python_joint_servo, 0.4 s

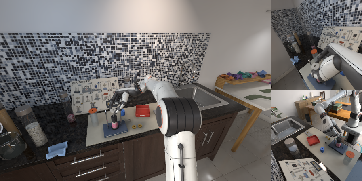R joints 10 25 81 29 96 -72, 639 139 174, -41 59 -70, 82 57 0, 18, tips 21 39 177, 21 93 178, 9 64 90, -14 60 80, -31 59 73. Torso joints 430. Camera 31 135 618, 86 -20 -46, -23 -97 0
arm.servo_j([0.171, 0.434, 1.412, 0.502, 1.668, -1.249])
arm.gripper.move(0.018)
arm.move_thumb(0.021, 0.039, 0.177)
arm.move_index(0.021, 0.093, 0.178)
arm.move_middle(0.009, 0.064, 0.090)
arm.move_ring(-0.014, 0.060, 0.080)
arm.move_little(-0.031, 0.059, 0.073)
torso.move(0.430)

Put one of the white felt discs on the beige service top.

arm.servo_j([0.173, 0.424, 1.377, 0.481, 1.703, -1.226])
arm.gripper.move(0.003)
arm.move_thumb(0.022, 0.048, 0.174)
arm.move_index(0.022, 0.082, 0.176)
arm.move_ring(-0.015, 0.060, 0.080)
arm.move_little(-0.030, 0.059, 0.073)
